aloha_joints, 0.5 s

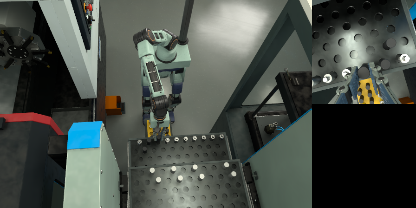R joints 47 44 55 79 -40 61 14, 644 -139 358, 25 -2 -97, -5 -100 0, 24. Torso joints 456. Base. Camera 1144 -277 1723, -46 10 -88, 13 99 4
[0.823, 0.759, 0.968, 1.385, -0.691, 1.070, 0.245, 0.17, 0.456, 0.000, 0.000, 0.000]

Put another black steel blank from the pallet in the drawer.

[0.821, 0.775, 0.940, 1.433, -0.710, 1.001, 0.264, 0.10, 0.456, 0.000, 0.000, 0.000]
